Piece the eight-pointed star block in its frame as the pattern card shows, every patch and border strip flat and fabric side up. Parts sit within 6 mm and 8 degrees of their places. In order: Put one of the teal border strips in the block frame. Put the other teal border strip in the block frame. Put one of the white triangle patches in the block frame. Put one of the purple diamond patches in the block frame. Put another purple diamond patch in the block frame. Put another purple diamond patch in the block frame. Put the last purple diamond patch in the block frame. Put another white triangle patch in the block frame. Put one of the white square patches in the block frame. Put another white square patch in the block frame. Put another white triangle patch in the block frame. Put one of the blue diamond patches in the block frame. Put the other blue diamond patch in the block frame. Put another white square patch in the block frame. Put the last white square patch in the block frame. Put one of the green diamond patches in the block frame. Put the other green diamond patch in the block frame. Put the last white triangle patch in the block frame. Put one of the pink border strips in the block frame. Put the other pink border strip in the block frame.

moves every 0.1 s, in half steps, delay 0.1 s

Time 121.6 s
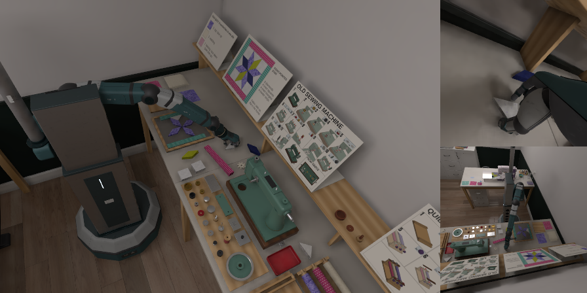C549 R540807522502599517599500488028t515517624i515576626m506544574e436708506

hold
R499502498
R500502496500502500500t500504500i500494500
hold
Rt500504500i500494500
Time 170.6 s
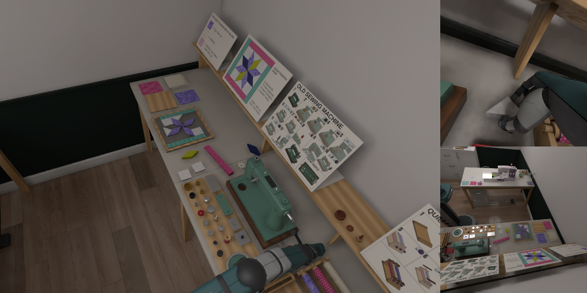C549 R622805369496595532599500513027t515517624i515577625m507543574e535703309

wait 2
R500502500t500505500i500496500
hold
Rt500505500i500496500
Rt500504500i500496500
Rt500504500i500496500
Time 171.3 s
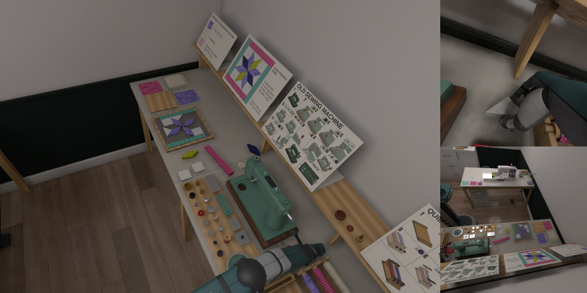C549 R622805369496595532599500513020t515522624i516572625m507543574e535704309

Rt500504500i500496500
Rt500502500i500498500
Rt500503499i500497499m500500497
Rt500505499i500495499
Rm500500497
Rm500500497
hold
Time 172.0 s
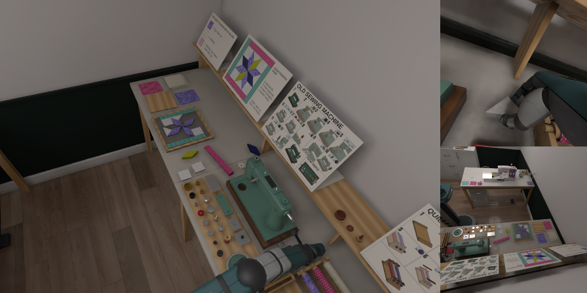C549 R622805369496595532599500513017t515524624i515570625m507544570e535704309

Rm500500498
hold
R500496500
R498494501
R498492501
R499490498
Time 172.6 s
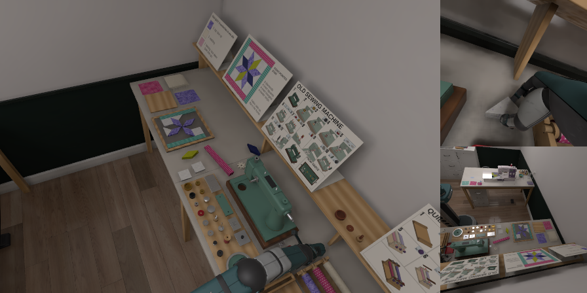C549 R621805369496595532599500513017t515524624i515570625m507544568e535703309

R499478492
R495468485
R476460471500502500500
R453458457
